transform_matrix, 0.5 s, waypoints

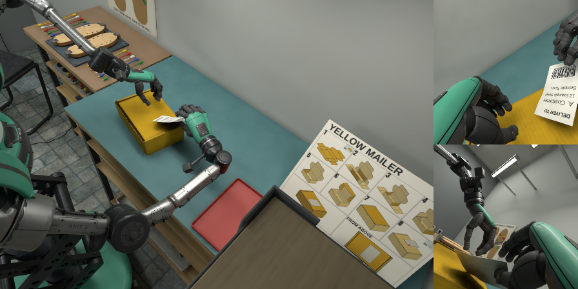R 552 -6 144, -4 88 -47, -1 47 88, 17, tips 15 30 124, 21 62 125, 4 62 125, -12 63 122, -28 65 109. L 512 137 128, 14 -23 -96, -99 -6 -13, 23, tips 15 -28 125, 21 -65 125, 4 -66 125, -12 -66 121, -28 -68 109. Base. Camera 242 -609 826, 40 50 -76, 84 -53 10
right matrix: -0.999 -0.014 -0.044 0.552 -0.046 0.467 0.883 -0.006 0.009 0.884 -0.467 0.144; gripper: 0.017; thumb: 0.015 0.030 0.124; index: 0.021 0.062 0.125; middle: 0.004 0.062 0.125; ring: -0.012 0.063 0.122; little: -0.028 0.065 0.109
left matrix: 0.027 -0.989 0.145 0.512 -0.970 -0.060 -0.234 0.137 0.240 -0.134 -0.961 0.128; gripper: 0.023; thumb: 0.015 -0.028 0.125; index: 0.021 -0.065 0.125; middle: 0.004 -0.066 0.125; ring: -0.012 -0.066 0.121; little: -0.028 -0.068 0.109
base: 0.000 0.000 0.000

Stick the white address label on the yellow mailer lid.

right matrix: -0.999 -0.010 -0.036 0.552 -0.036 0.468 0.883 -0.006 0.008 0.884 -0.468 0.143; thumb: 0.015 0.031 0.125; index: 0.021 0.061 0.125; ring: -0.012 0.062 0.122; little: -0.028 0.064 0.109
left matrix: -0.033 -0.977 0.212 0.595 -0.897 -0.065 -0.438 0.109 0.442 -0.205 -0.873 0.111; gripper: 0.065; thumb: 0.015 -0.007 0.125; index: 0.021 -0.086 0.126; middle: 0.004 -0.087 0.125; ring: -0.012 -0.086 0.122; little: -0.027 -0.088 0.109
base: 0.000 0.000 -0.001
